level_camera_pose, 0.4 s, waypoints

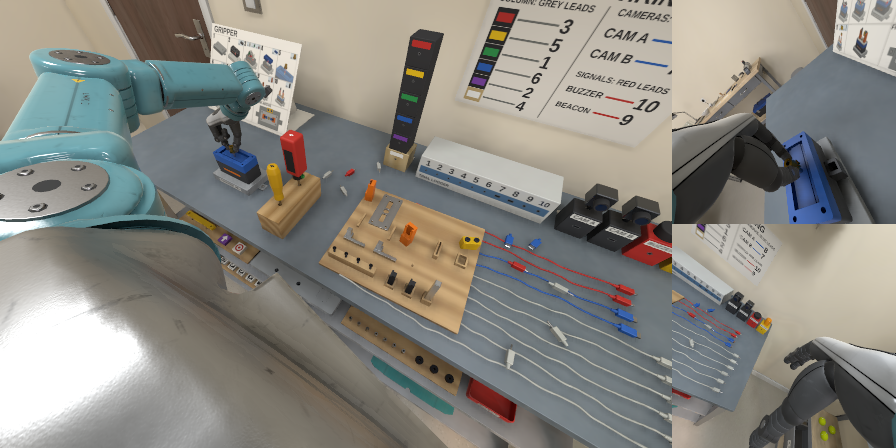R 547 165 -163, 0 100 0, 71 0 71, 96, tips 15 -12 123, 21 106 124, 4 106 125. L -301 449 629, -4 100 0, 95 4 -30, 2, tips 16 -34 124, 16 -58 126, 6 -45 62. Base. Head 45 52. Camera 570, 0 79 61, 100 0 0
R637541209500600500571500571096t500500500i500500500m500500500 L425612407496600500595504470002t500500500i500500500m500500500 B500500500 E500500

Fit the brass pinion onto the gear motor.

L425614407496600501595504470000t502489497i502510497 E499500
